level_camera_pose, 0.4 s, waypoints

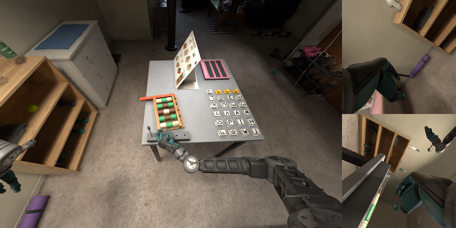R -35 593 265, -11 15 98, -99 -14 -9, 23, tips 15 28 124, 24 66 125, 6 66 125, -10 41 66. L -604 510 -9, 2 87 -49, 100 2 7, 21, tips 15 -21 124, 15 -72 125, 7 -44 74, -10 -41 66. Base. Head -20 57. Camera 695, 0 84 54, 100 0 0
R491648316489515598401486491023t500500500i500500500m500500500r500500500 L349627248502587451600502507021t500500500i500500500m500500500r500500500 B500500500 E500500

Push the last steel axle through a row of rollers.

R477650306477502597403497477023i500499500m500499500
